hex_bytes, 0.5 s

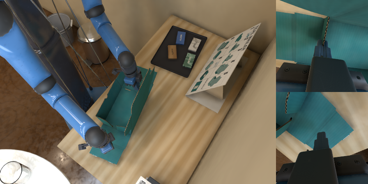R -182 1043 282, 6 99 14, 47 9 -88, 0. L -52 1056 591, 17 98 -11, -39 -4 -92, 2. Base. Camera 1912, -4 88 47, 100 4 0

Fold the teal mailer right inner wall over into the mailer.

71C9A87788BC7B5C68FF87F47F97FE7C68047FDFFF800800800
